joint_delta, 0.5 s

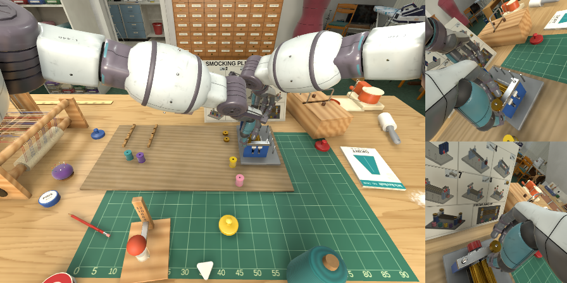R joints 125 26 -124 77 71 -73 106, 907 -210 115, 0 0 -100, 66 -75 0, 35, tips 21 29 153, 34 86 155, 9 85 154. L joints 124 19 -116 98 64 -44 63, 741 -132 115, 0 0 -100, -84 55 0, 34, tips 22 -31 153, 34 -86 155, 9 -85 154. Torso joints 490. Base. Head 0 41. Camera 194 0 583, 75 0 -66, 0 -100 0

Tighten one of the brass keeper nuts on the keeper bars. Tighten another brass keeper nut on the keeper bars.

R513562499555462655300499t500501500i500500500m500501500 L499499500499500500500501t500500500i500500500m500500500 B500500500 E500501
